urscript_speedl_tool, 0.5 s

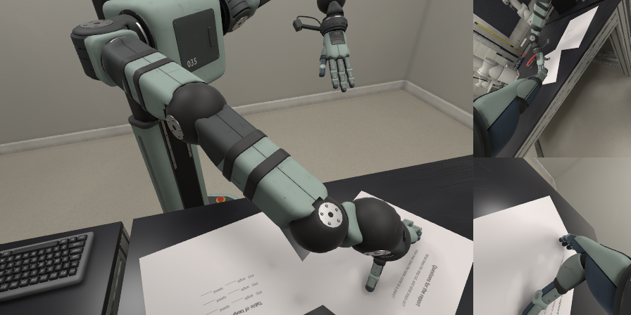R 228 461 271, 14 98 -14, 71 0 71, 81, tips 11 -31 90, 17 110 91, 3 110 92, -11 110 88. L 218 289 687, 0 100 -1, -1 1 100, 24, tips 47 -87 62, 22 -121 81, 4 -126 89, -15 -122 82. Camera 1258, -5 60 80, 100 9 0

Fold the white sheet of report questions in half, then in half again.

speedl(in_tool([0.060, 0.061, -0.010, 0.06, 0.26, 0.54]), a=5) # right
rq_move(0) # right
set_thumb([0.002, 0.001, -0.001]) # right
set_index([0.000, 0.000, 0.000]) # right
set_middle([0.000, 0.000, 0.000]) # right
set_ring([0.000, 0.000, 0.000]) # right
speedl(in_tool([0.000, 0.000, 0.000, 0.00, 0.00, 0.00]), a=5) # left
rq_move(179) # left
set_thumb([0.000, 0.000, 0.000]) # left
set_index([0.000, 0.000, 0.000]) # left
set_middle([0.000, -0.001, -0.001]) # left
set_ring([0.000, 0.000, 0.000]) # left
